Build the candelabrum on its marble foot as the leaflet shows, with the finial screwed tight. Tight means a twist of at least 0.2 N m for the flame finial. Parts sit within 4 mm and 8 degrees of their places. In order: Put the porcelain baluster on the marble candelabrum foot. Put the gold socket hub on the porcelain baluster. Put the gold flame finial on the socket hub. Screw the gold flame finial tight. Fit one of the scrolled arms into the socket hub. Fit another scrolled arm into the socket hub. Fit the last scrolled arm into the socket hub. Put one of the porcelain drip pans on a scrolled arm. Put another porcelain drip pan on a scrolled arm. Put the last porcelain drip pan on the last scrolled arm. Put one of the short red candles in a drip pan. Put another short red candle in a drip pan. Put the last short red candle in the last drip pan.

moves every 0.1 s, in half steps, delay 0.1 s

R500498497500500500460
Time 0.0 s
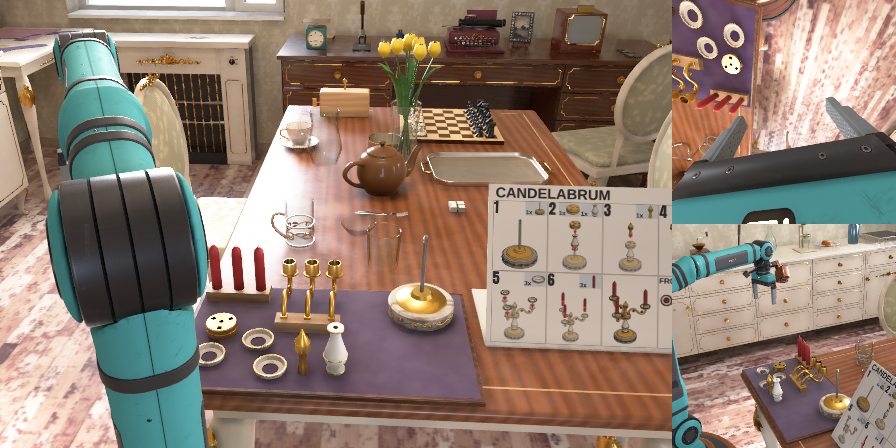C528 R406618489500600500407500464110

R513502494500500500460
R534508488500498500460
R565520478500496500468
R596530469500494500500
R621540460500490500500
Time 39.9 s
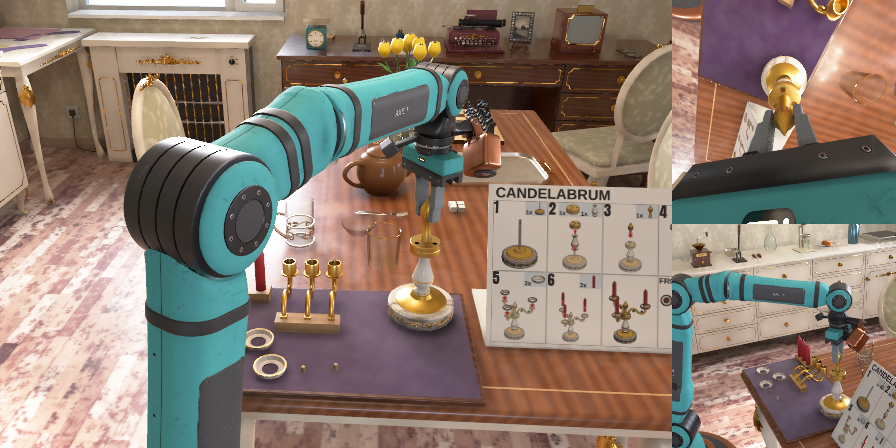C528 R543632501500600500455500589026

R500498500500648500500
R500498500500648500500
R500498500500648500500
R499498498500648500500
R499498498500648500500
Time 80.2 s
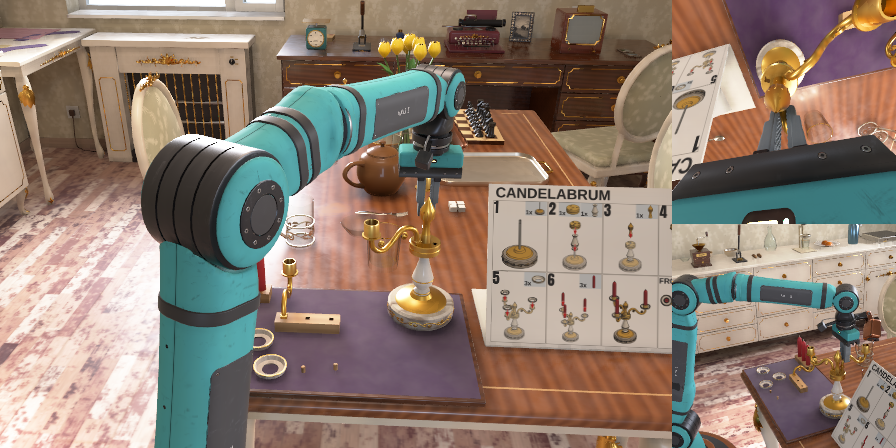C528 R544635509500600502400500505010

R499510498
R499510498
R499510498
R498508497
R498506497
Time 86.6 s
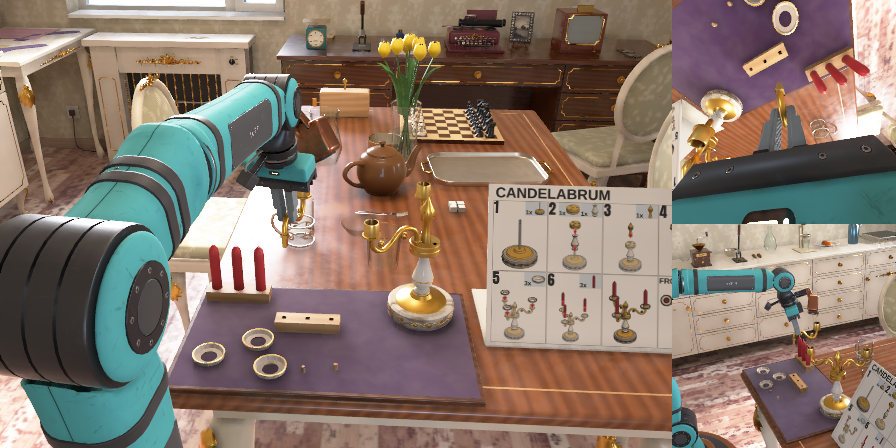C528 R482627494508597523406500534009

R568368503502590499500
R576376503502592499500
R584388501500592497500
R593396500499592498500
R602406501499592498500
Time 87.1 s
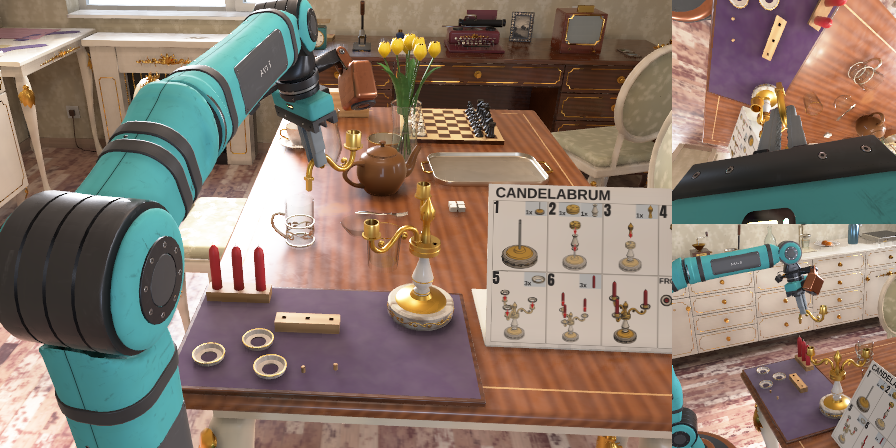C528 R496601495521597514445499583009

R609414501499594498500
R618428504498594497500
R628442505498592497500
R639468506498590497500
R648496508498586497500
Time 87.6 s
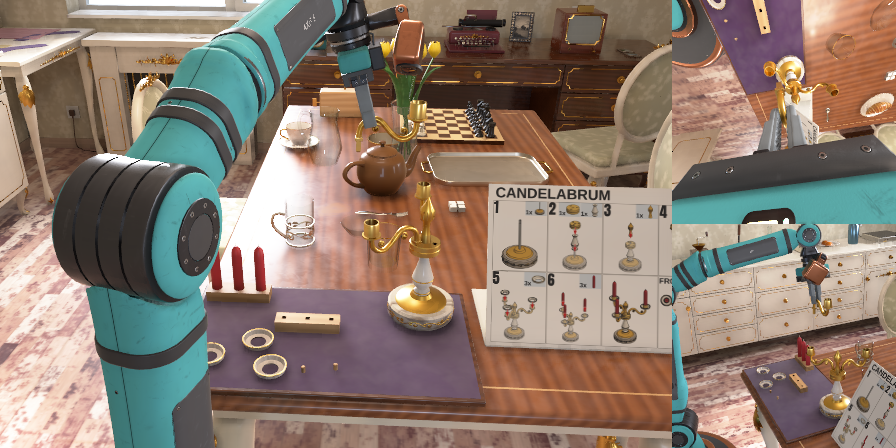C528 R519586496525597498507500600009

R643530509499578498500
R632562507499566498500
R611594505500546497500
R590618502500528497500
R566636503
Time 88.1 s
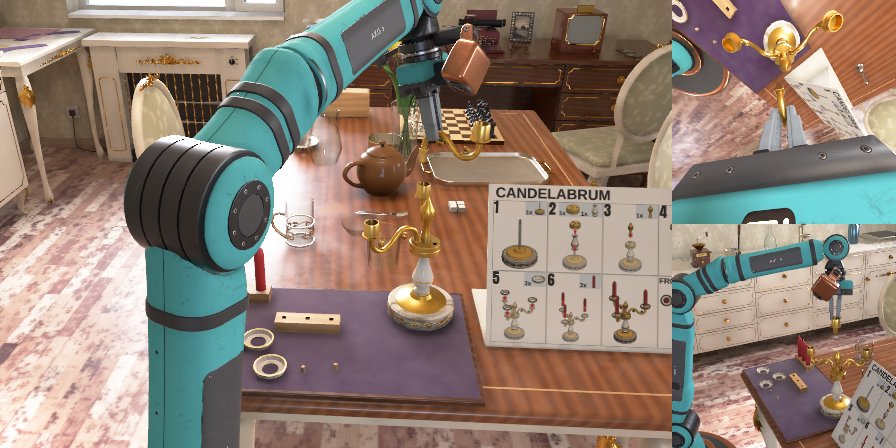C528 R546595498522597486552500585009

R548644502
R530636501
R519620499499500498500
R509594496
R504570495
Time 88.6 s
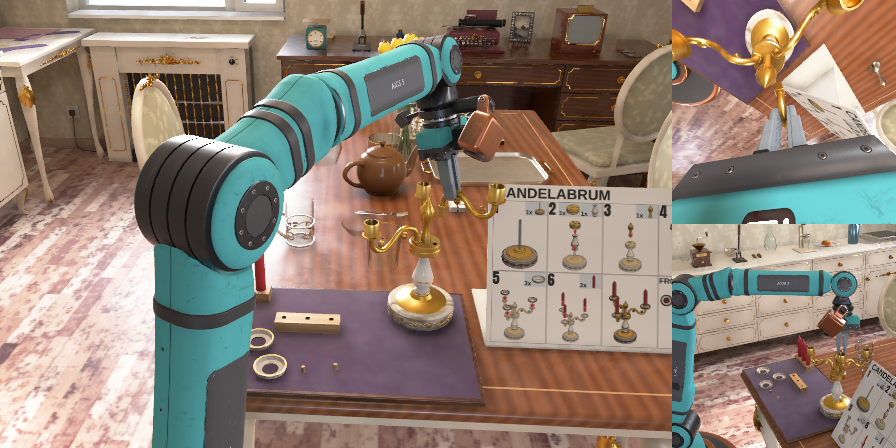C528 R554623498522596485555500583009

R501542494
hold
hold
R499498498
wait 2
R498498497
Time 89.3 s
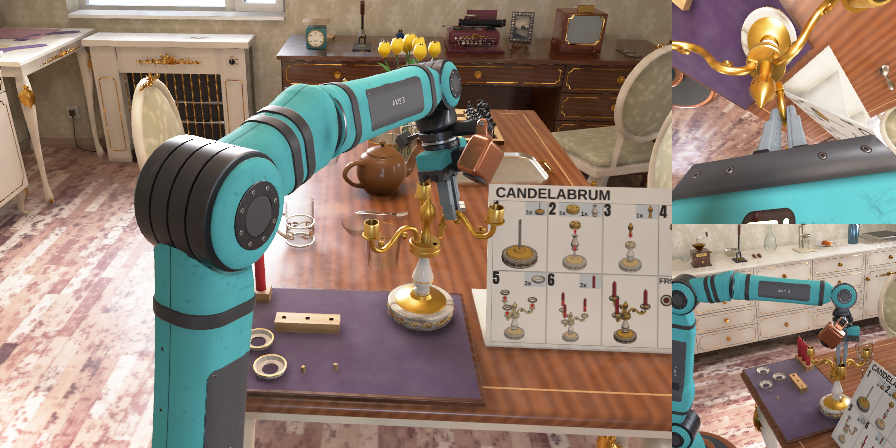C528 R554630498522596485555500583009

R494498495
R493500493
R490500493
R490500493
R489500491
R489500491
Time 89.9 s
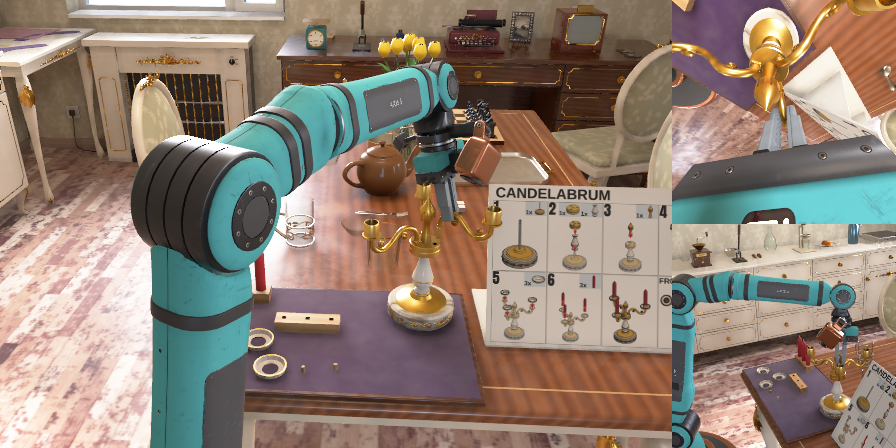C528 R553631497522596485555500583009

R490500490
R493502493
R494504495
R498508497
R498508497
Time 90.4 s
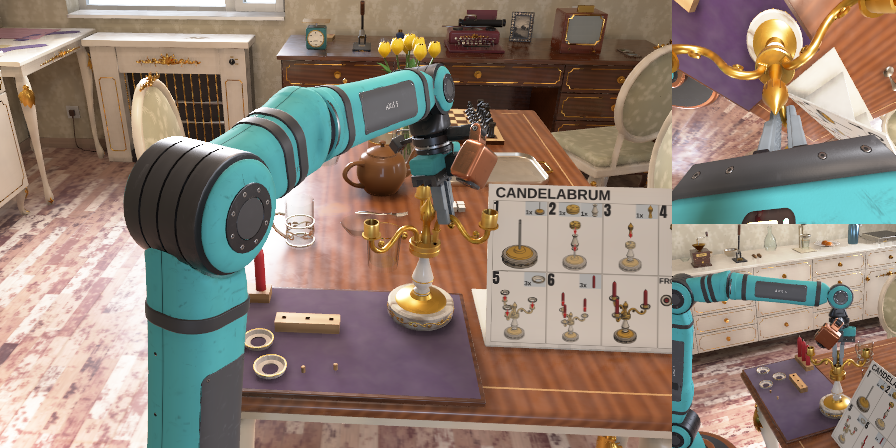C528 R552632496522596485555500583009

R498510497
R498510497
R499510498
R499508498
R499508498
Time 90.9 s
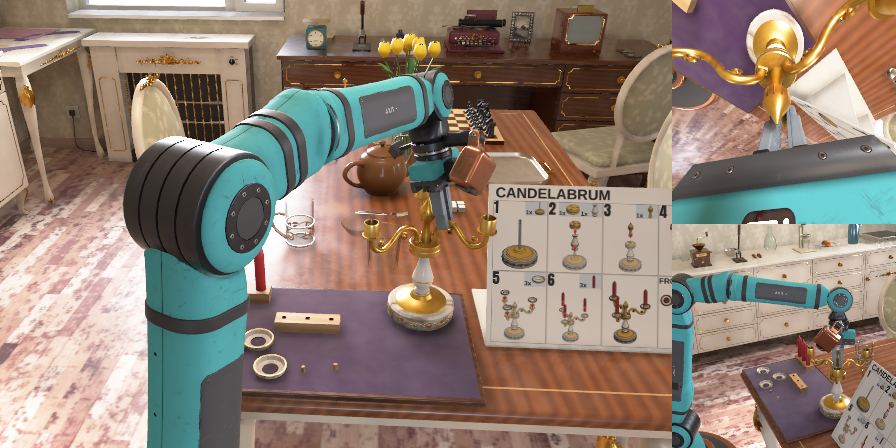C528 R551635496522596485555500583009

R499508498
R500510497
R500510497
R500508497502500499500
hold
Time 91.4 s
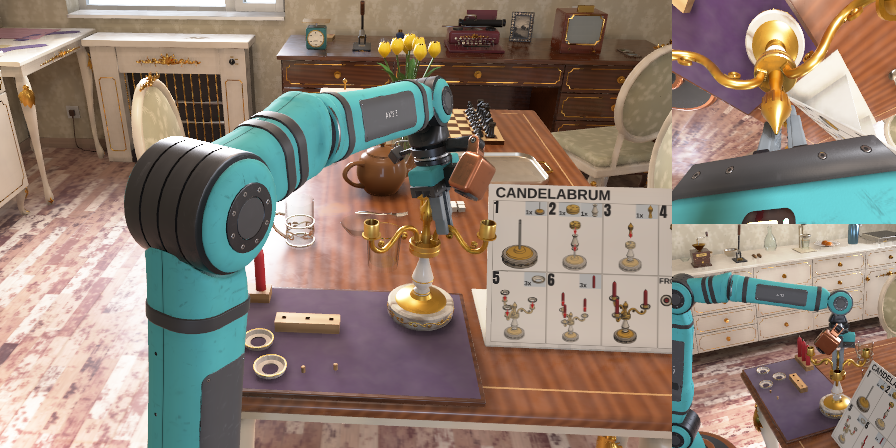C528 R551637496522596485555501583009

hold
hold
R499500498500500500519
hold
hold
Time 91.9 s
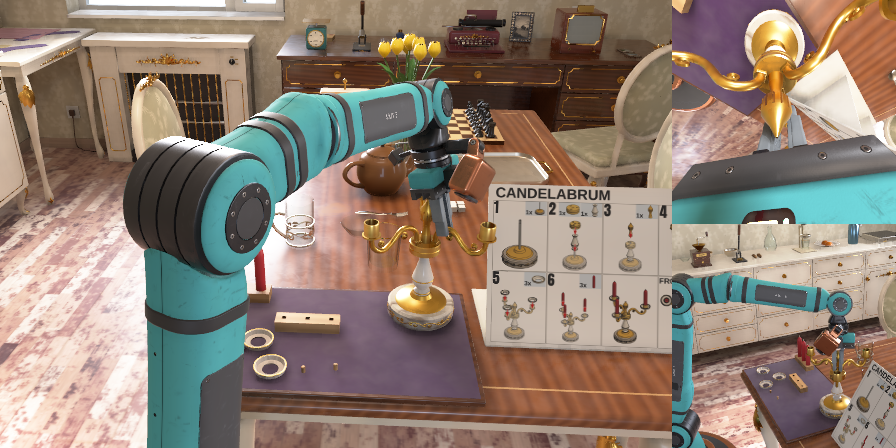C528 R551638496522596485555500583019

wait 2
R498490497
R498484497
R498468497
R498454497
R494428495
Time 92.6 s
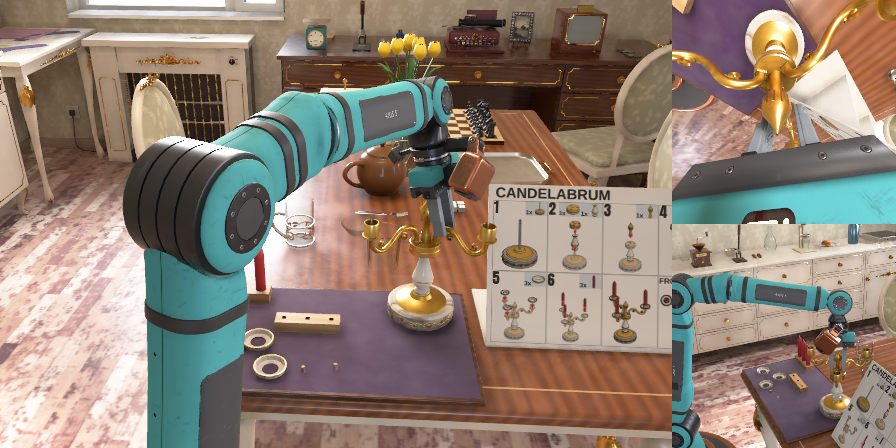C528 R551636496522596485555500583028

R483408490501500502500
R458394476502500503500
R429398462503498505540
R396424446505498507540
R372458437506496508535
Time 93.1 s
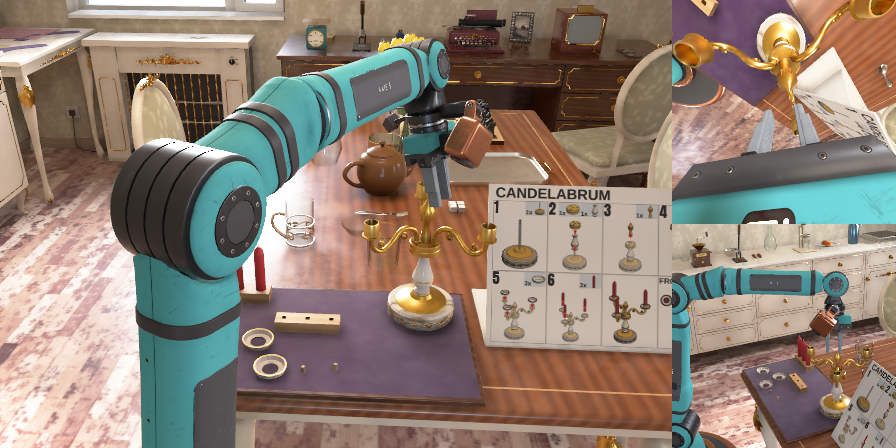C528 R546619493521597486555500583038

R361494429507498510500
R357522427505496511500
R360548428505496511500
R364564430505496511500
R368578432506496513500
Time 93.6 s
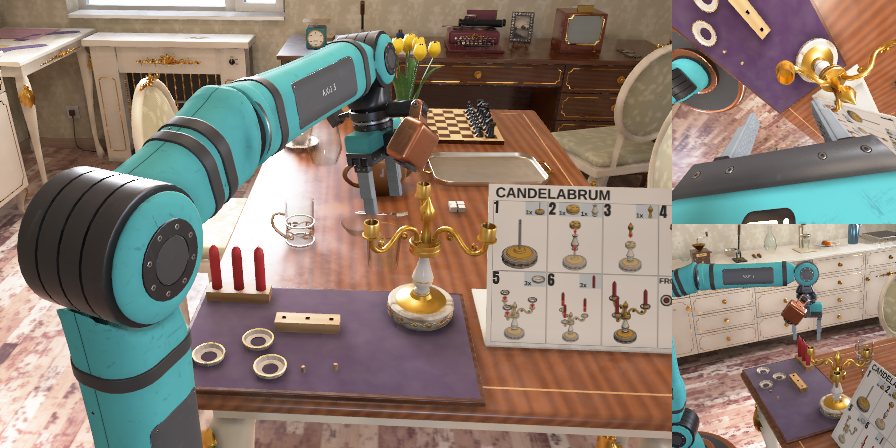C528 R519617480516598491553499585073

R374588433506496513500
R380598438506496513500
R387606441506496513500
R395614445506496513500
R403622449505498511500
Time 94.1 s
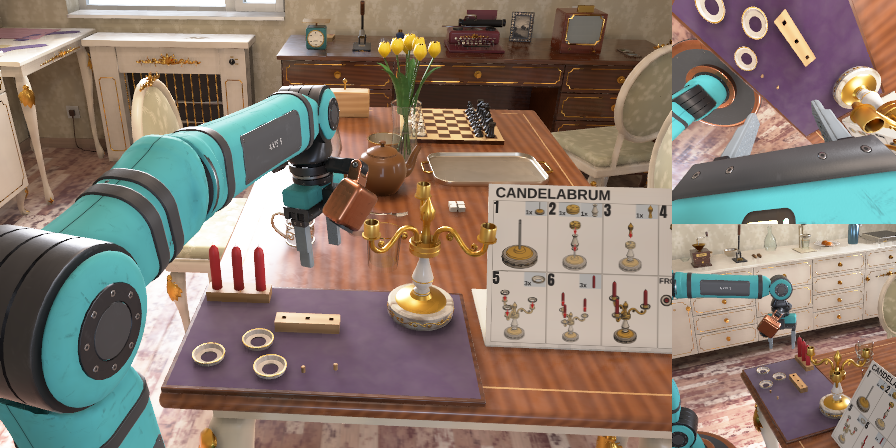C528 R494635468509600496551499586073

R414630455505498511500
R425638463504498509500
R443634472504498509500
R459624480
R476598487502498506500
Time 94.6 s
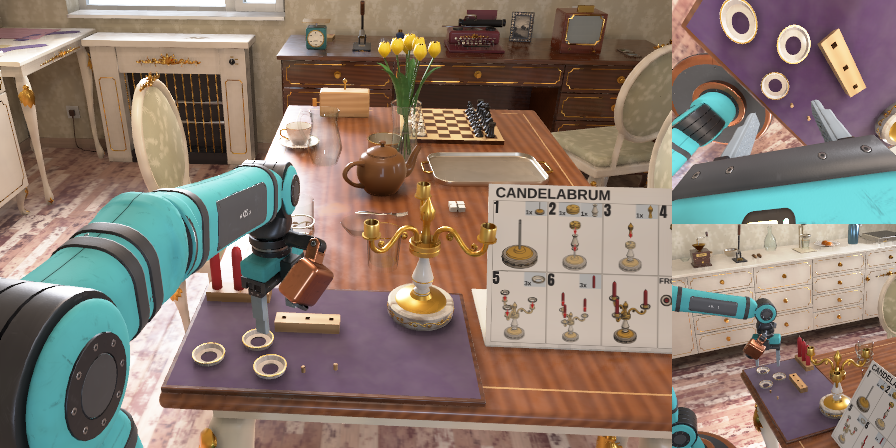C528 R477662460503600499549500587073

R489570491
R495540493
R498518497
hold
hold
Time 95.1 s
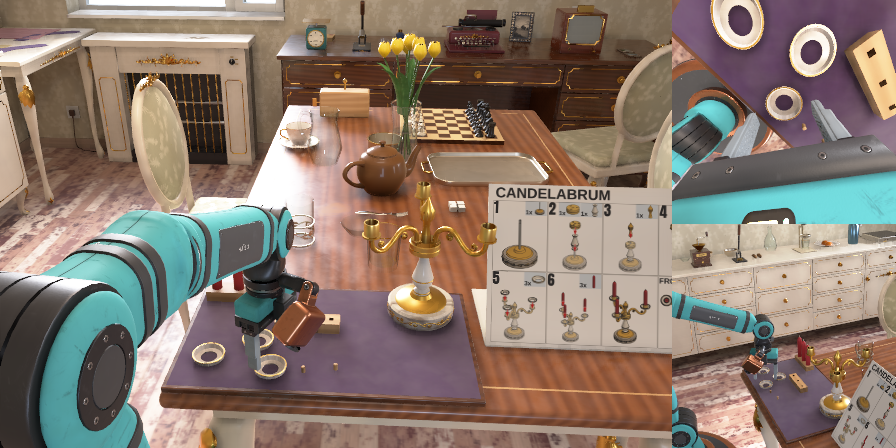C528 R474676458500600500548500588073

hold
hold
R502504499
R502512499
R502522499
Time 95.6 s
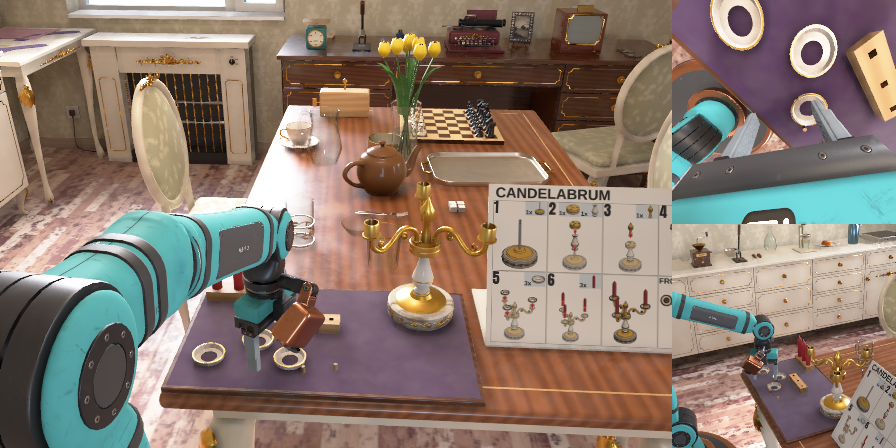C528 R474676458500600500548500588073

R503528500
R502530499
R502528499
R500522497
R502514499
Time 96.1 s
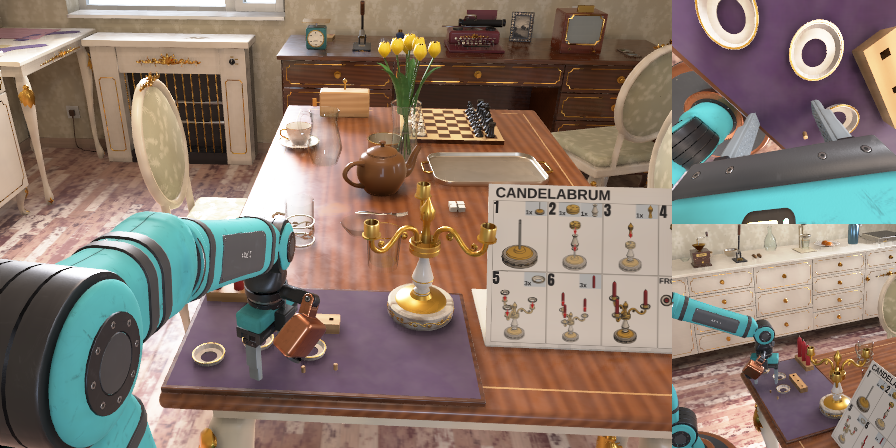C528 R474682458500600500548500588073

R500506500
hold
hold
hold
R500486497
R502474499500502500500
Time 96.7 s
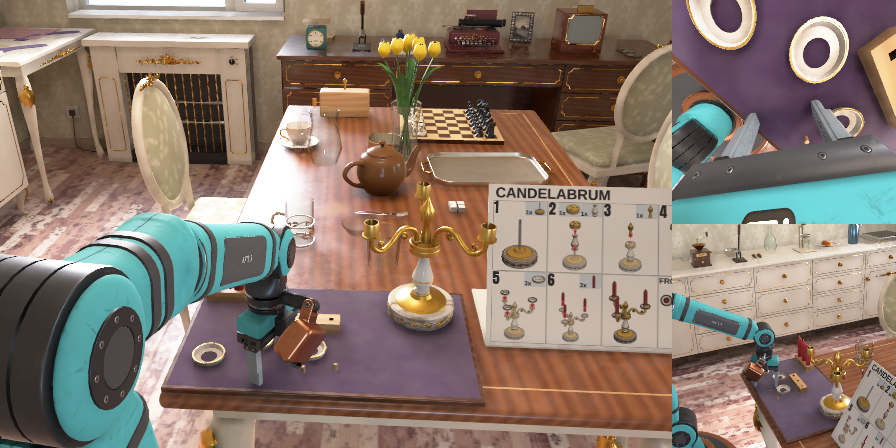C528 R474684458500600500548500588073

R512460506502506499500
R526454519502514499500
R546452534500528500500
R564454548500542500500
R574468553500546500500
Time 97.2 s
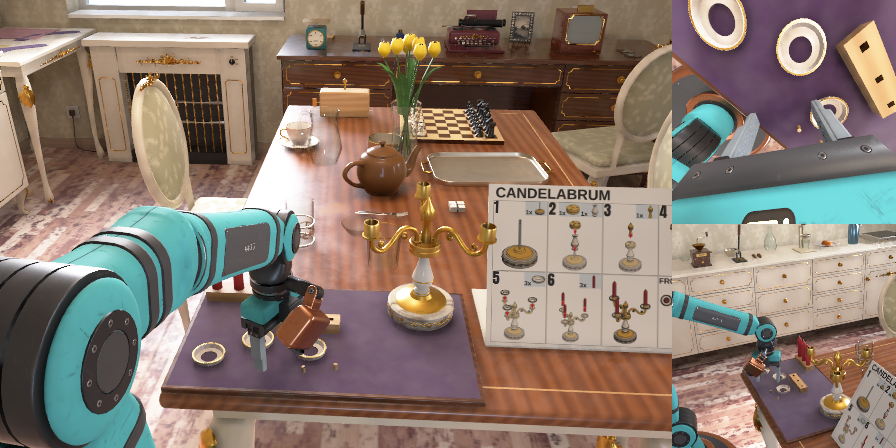C528 R477677461500600500554500584073

R572484550500542500500
R554504535500530500500
R534518520500520500500
hold
R506510501
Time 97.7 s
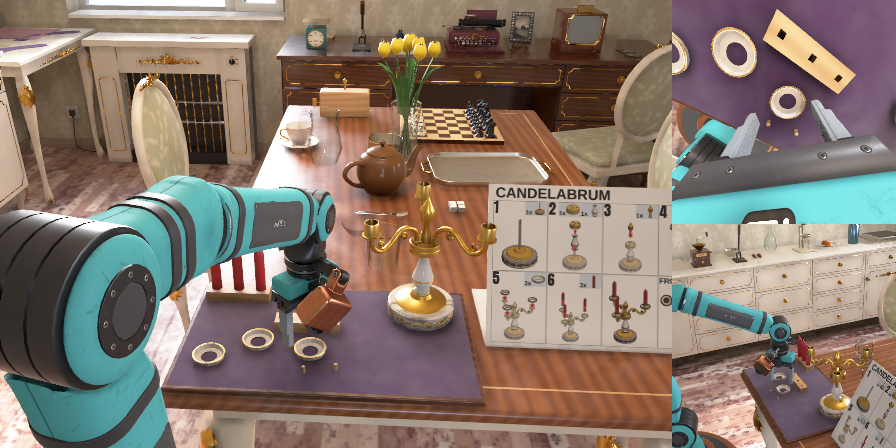C528 R490675470500600500574501567073

hold
hold
hold
R500504497
R500512497
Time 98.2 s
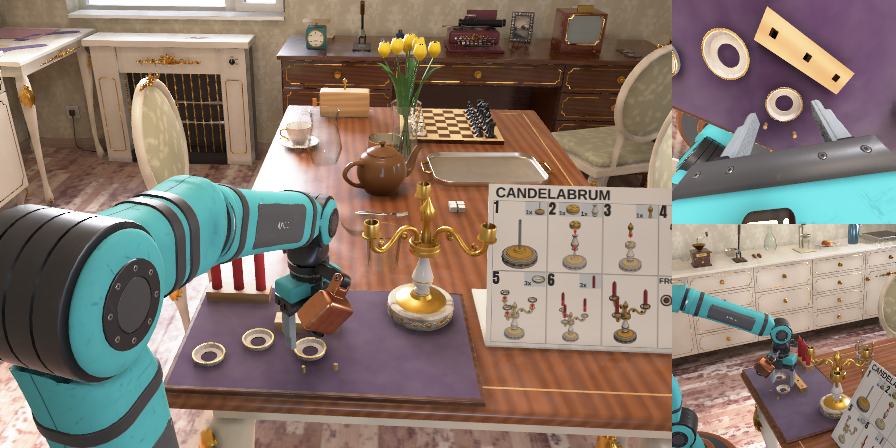C528 R490676470500600500575500566073

R500522500
R500528500
R500530500
R499528498
R499520498
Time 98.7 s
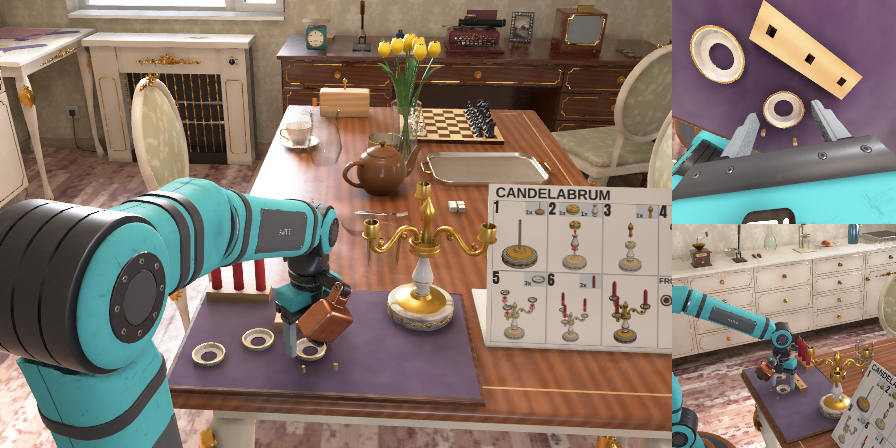C528 R491681470500600500575500566073

R498512497
R500506497
hold
hold
hold
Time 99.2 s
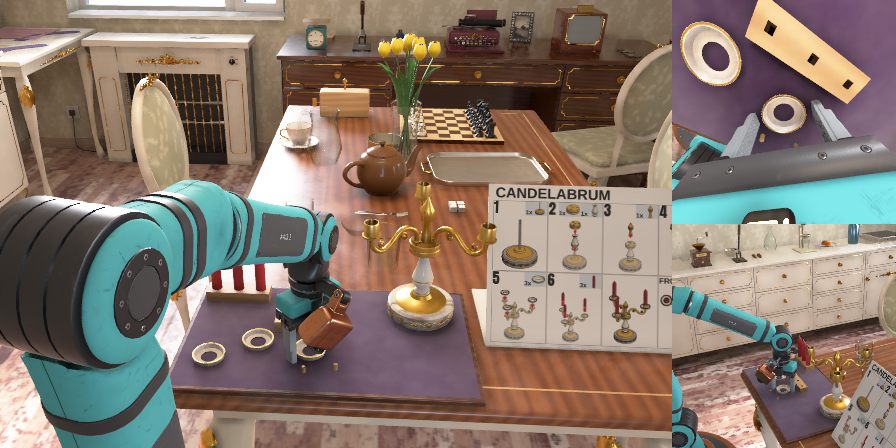C528 R491684470500600500575500566073

R499496498500500500460
R499496498500500500460
R499498498500500500460
R499498498502500499490
R499496498502500499490
R499488498500500500490
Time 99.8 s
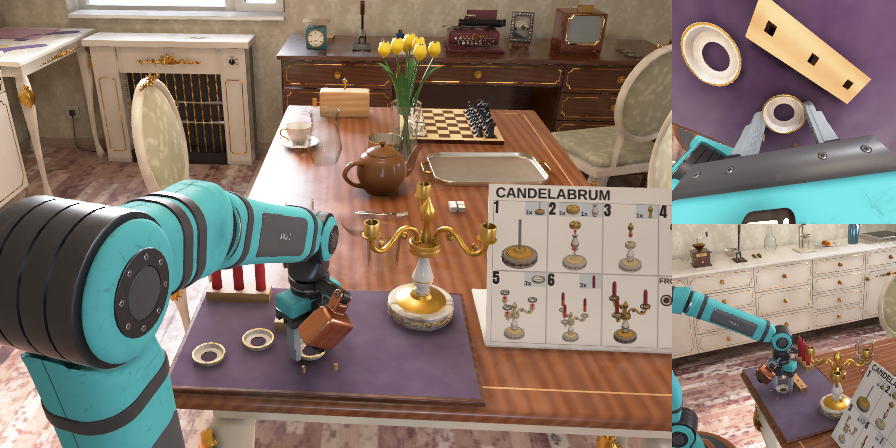C528 R490684470500600500575500566055

R499476498
R499456498
R500432497
R502400496
R506372498
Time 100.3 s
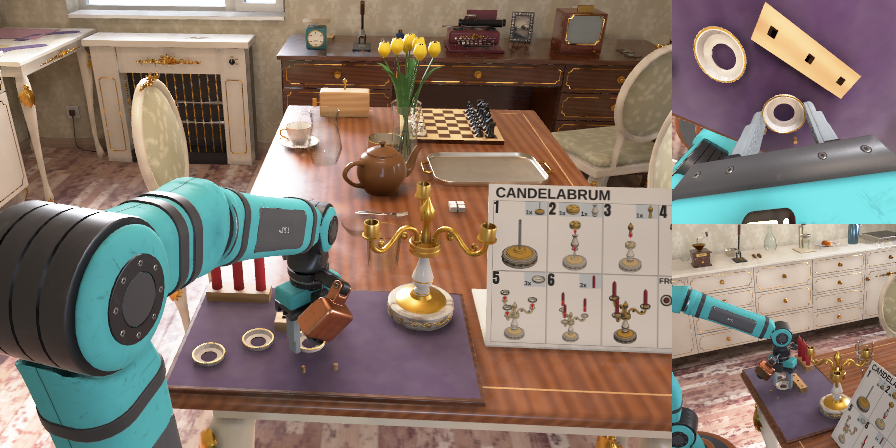C528 R490678470500600500575500566055

R514352500
R524342503
R539340507
R553342509
R573348512
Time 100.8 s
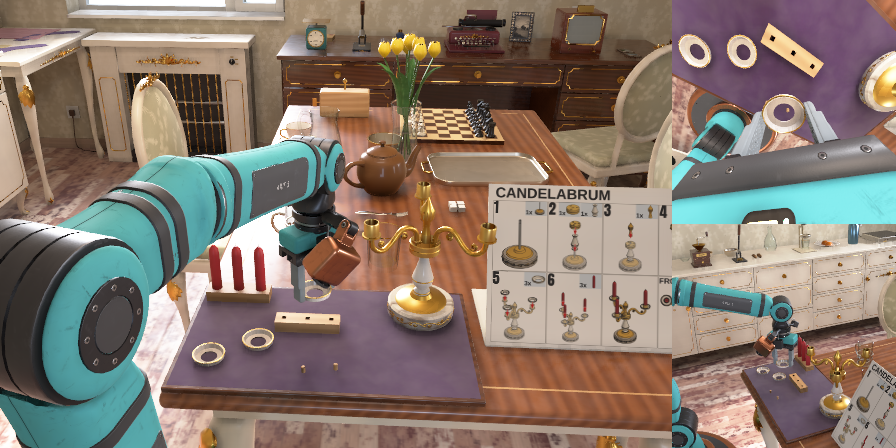C528 R494650471500600500575500566055

R591360514
R610376520
R624392522
R638412525
R648430525
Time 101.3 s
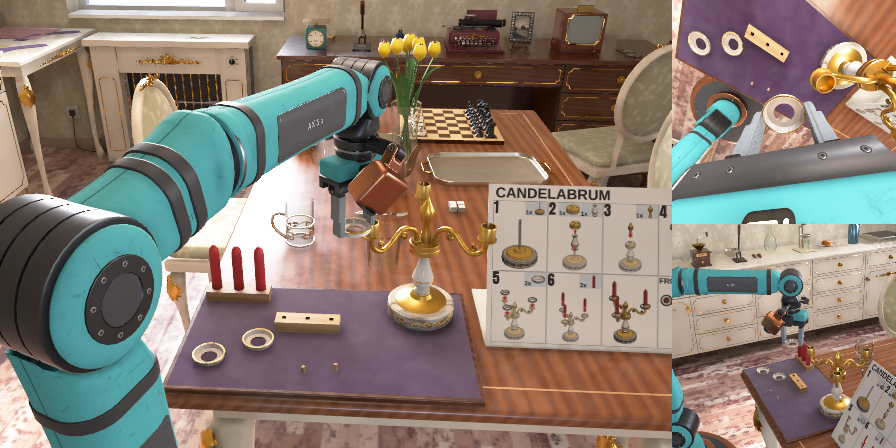C528 R512622474499600500575501566055

R659454527
R663474529
R666498530
R661518530
R645540527
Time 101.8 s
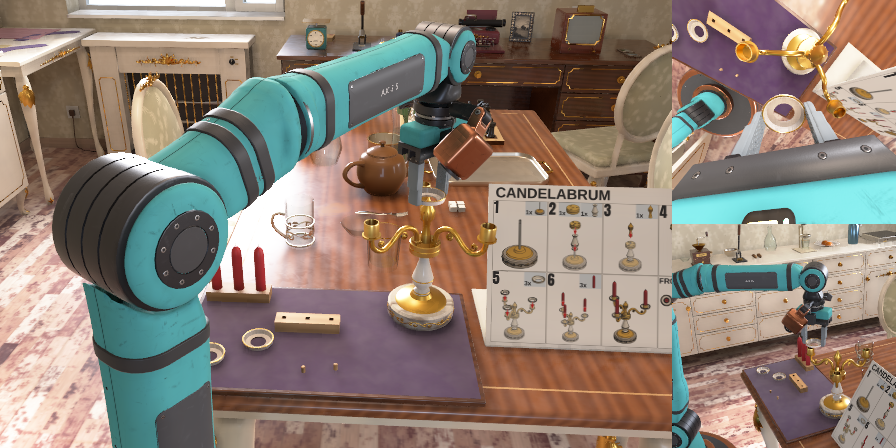C528 R543613480499600500575501566055

R622556524
R588558516
R555552508
R526534501
hold
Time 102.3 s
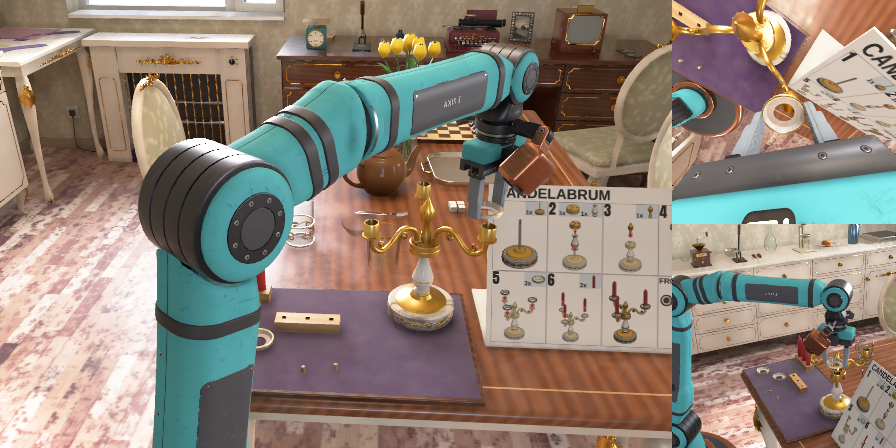C528 R566622485499600500575501566055

hold
hold
hold
hold
R500500497
R502502499
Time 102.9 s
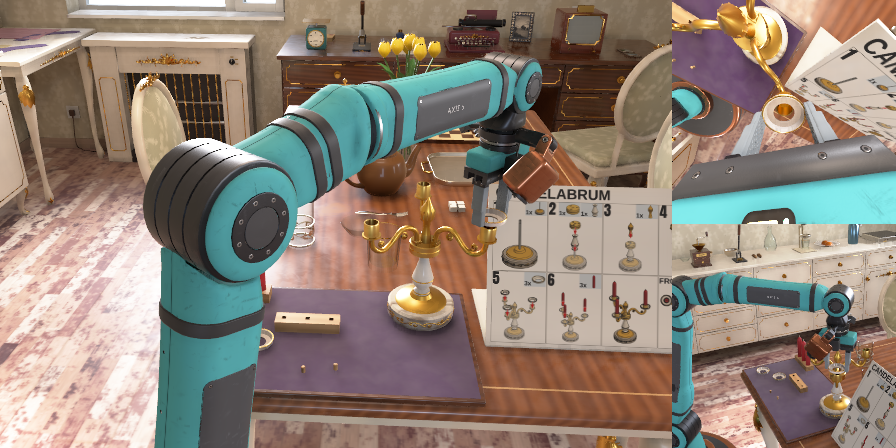C528 R567625485500600500575500566055

R502506499
R502506499
R500508497
R500508497
R499510496
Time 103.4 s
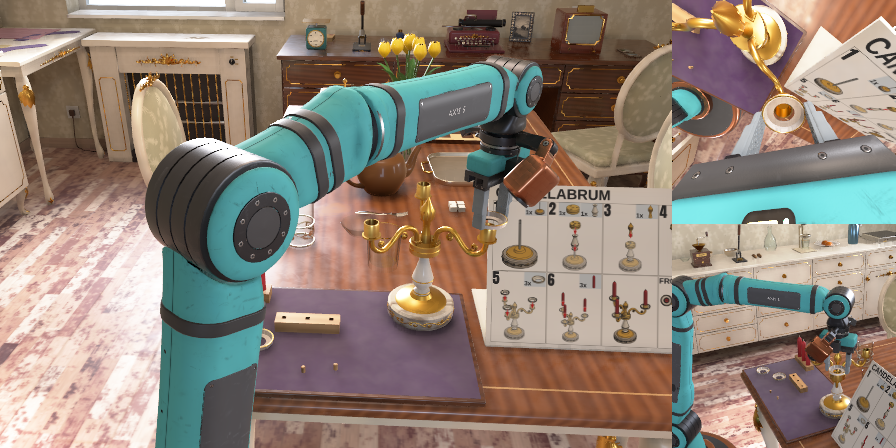C528 R568626485500600500575500566055

R500512497
R499512498
R499512498
R499512498
R498512497
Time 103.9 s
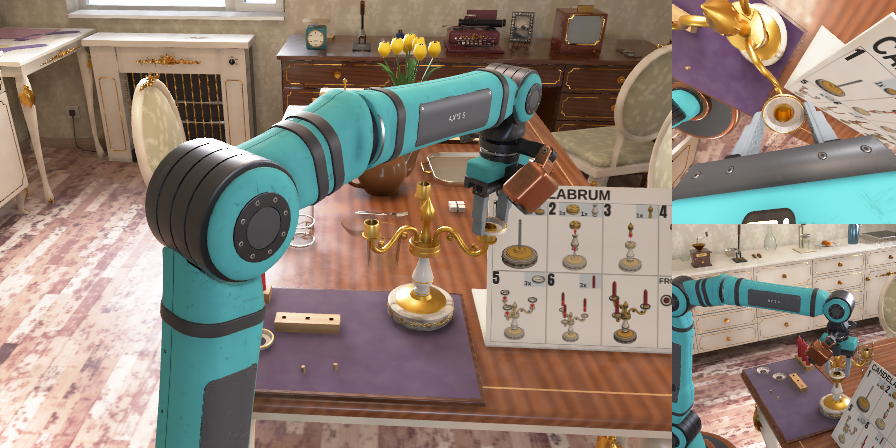C528 R568629485500600500575500566055

R498512497
R498512497
R499512498
R499512498
hold
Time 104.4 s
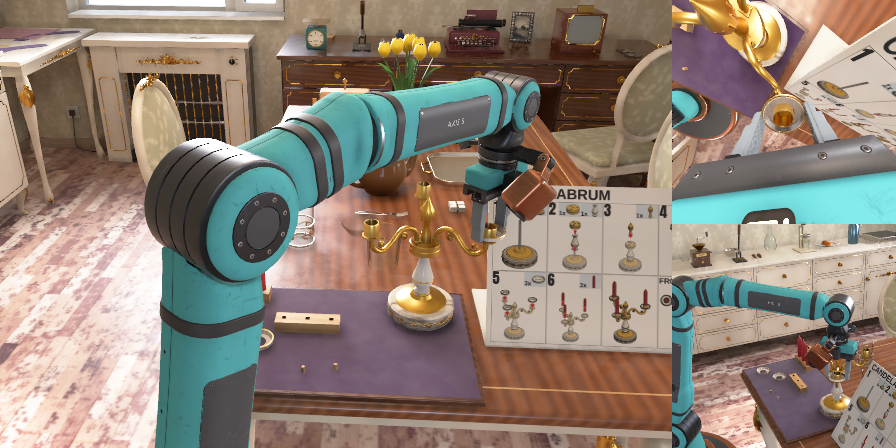C528 R568632485500600500575500566055

hold
hold
R499500496502500499517
hold
hold
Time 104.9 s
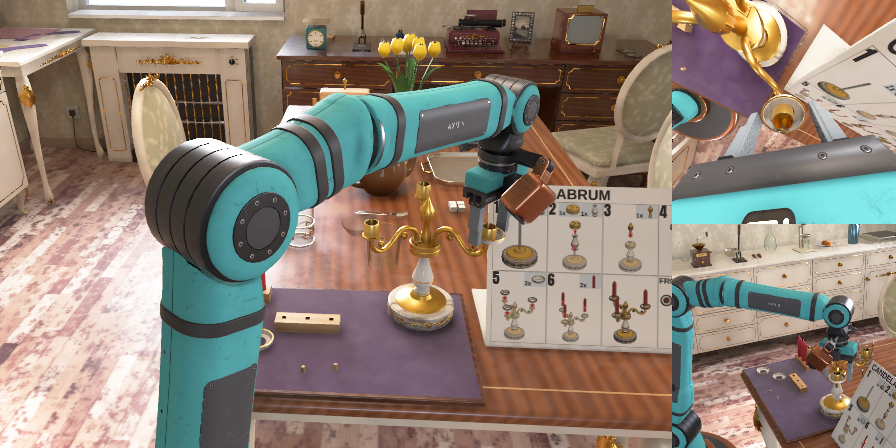C528 R568634485500600500575500566072

hold
R499496498
R499494498
R499488498
R499480498
R496470498500500500505
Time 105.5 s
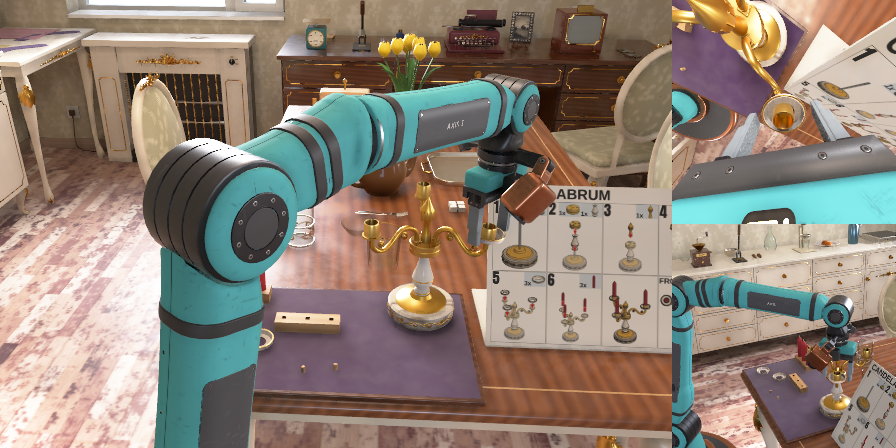C528 R568633485500600500575500566072

R484456494
R464442491
R425436484500498500497
R389438478
R358452473500496500500
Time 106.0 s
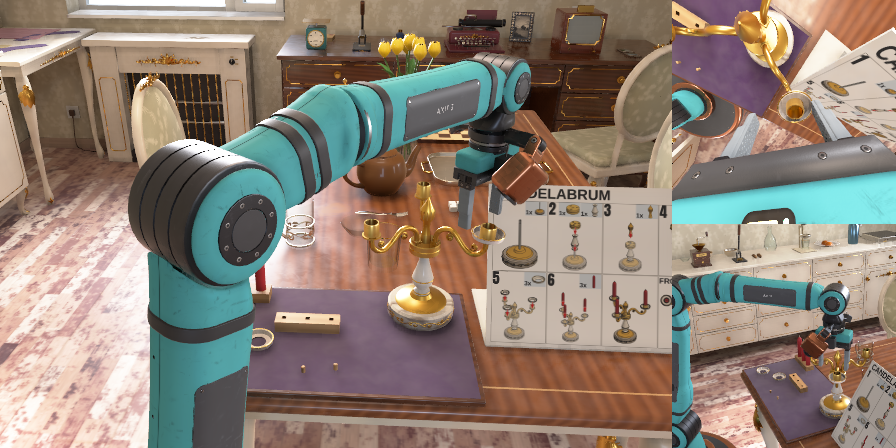C528 R561624484500600500575500566074

R346468470500496500500
R342484470501494502500
R340496471501494502500
R338508473500494503500
R337518471500494503500
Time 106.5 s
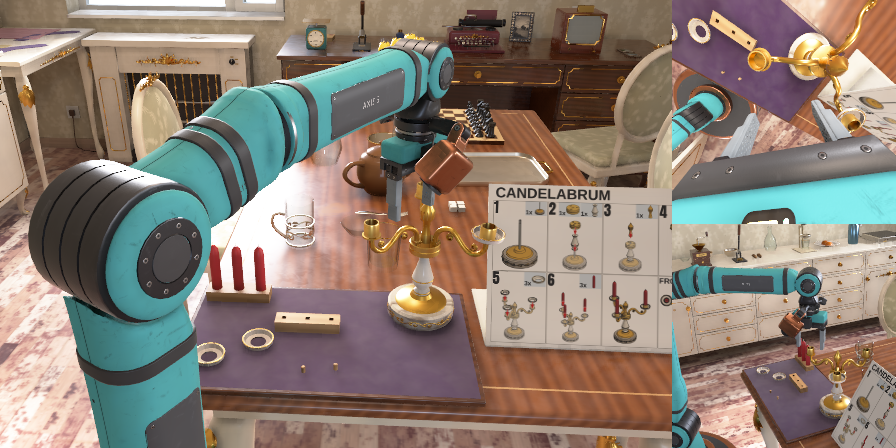C528 R530619479501600500573499569074

R337526471500494503500
R339530470501492502500
R340538471501492502500
R343544472501492502500
R347556474
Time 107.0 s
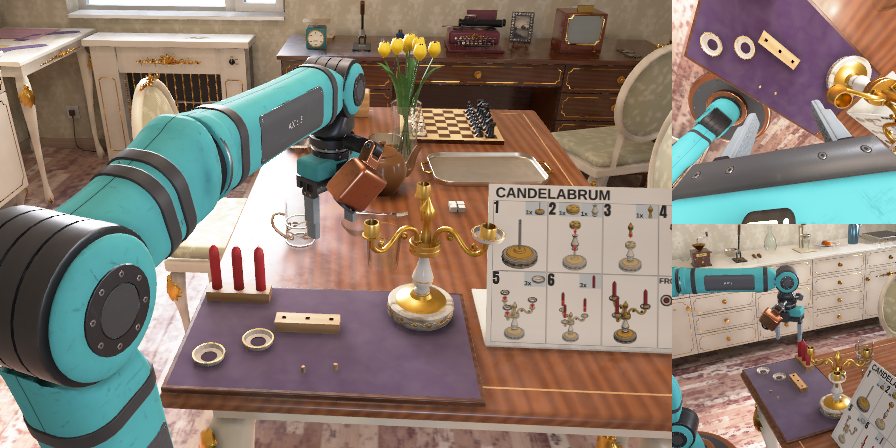C528 R497625474501600500570499572074

R351564476500494503500
R355574475500494503500
R359584477500492503500
R368594476
R377606479501494502500
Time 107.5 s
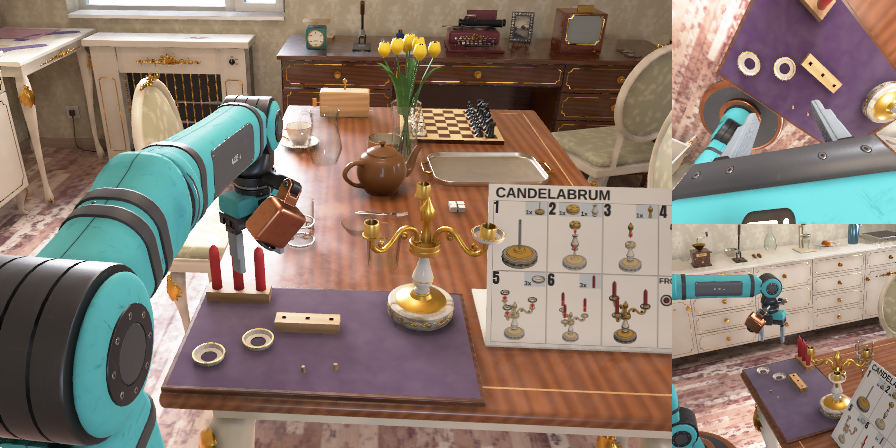C528 R467639469501600500566500575074

R392618483501494502500
R406628486
R430630488500496503500
R453622492500496503500
R474600494
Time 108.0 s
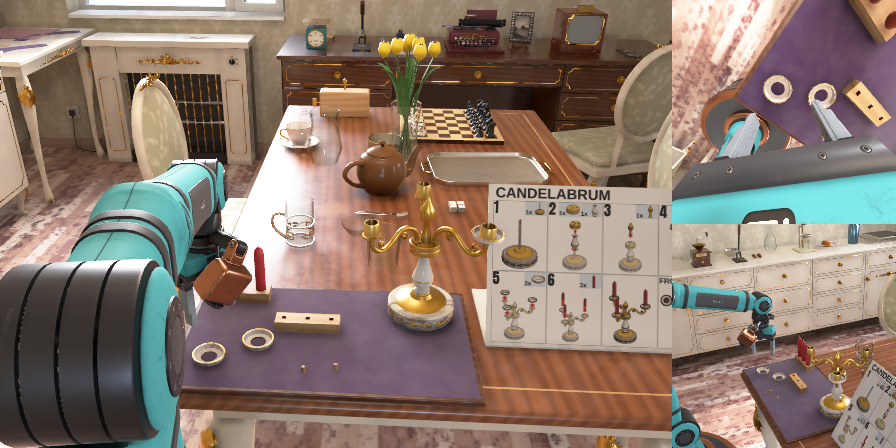C528 R448663467501600500564500577074

R488574496
R495544496
hold
hold
R502500499
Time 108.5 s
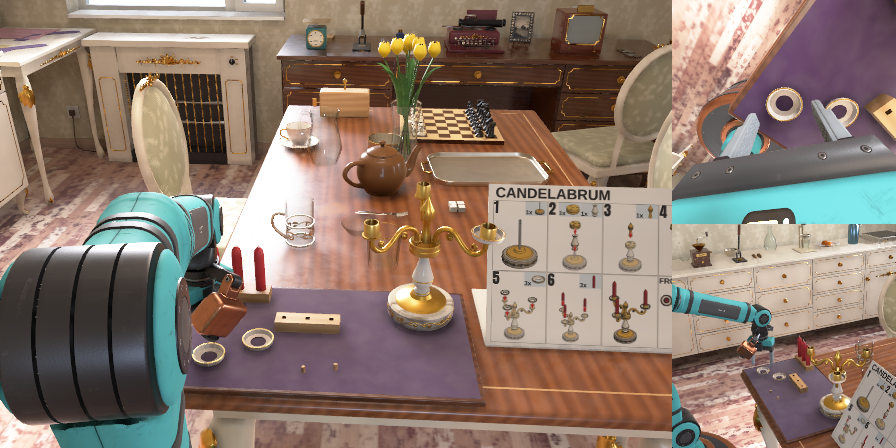C528 R445676466500600500563500578074

hold
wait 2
R500504497
R500512497
R500524497
R502532499
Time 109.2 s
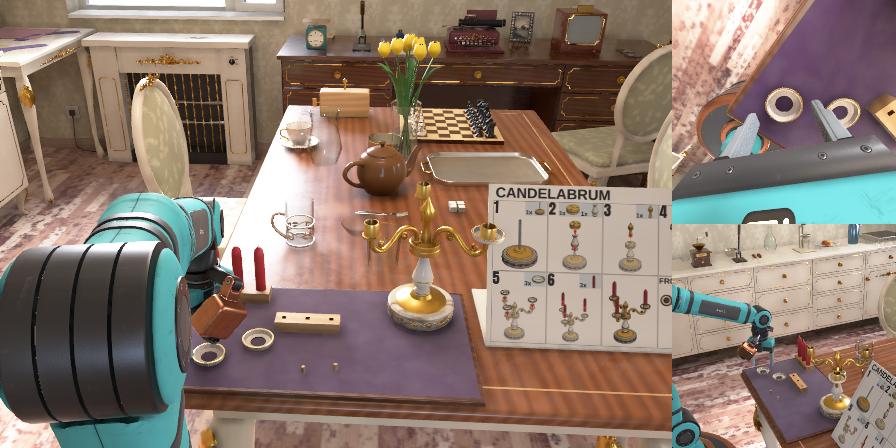C528 R446677466500600500563500578074

R500534500
R499530498
R499522498
R500514497
hold
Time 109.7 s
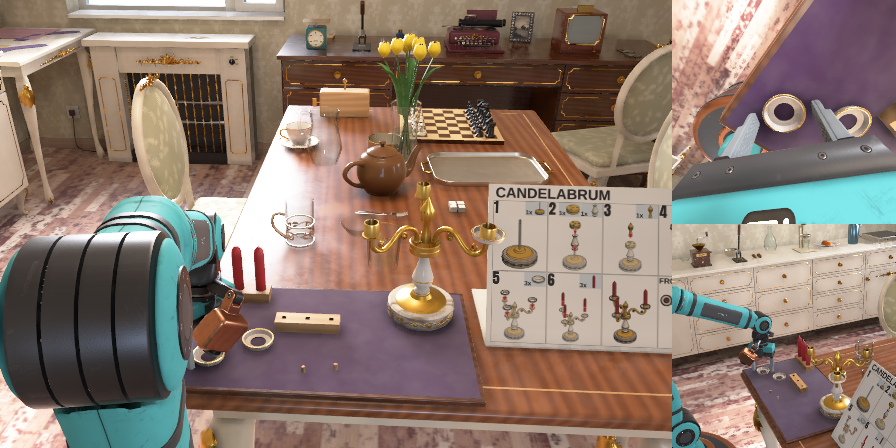C528 R445684466500600500563500578074

hold
hold
R500498500500500500460
R499498498500500500460
R499498498500500500460
R500498497500500500490
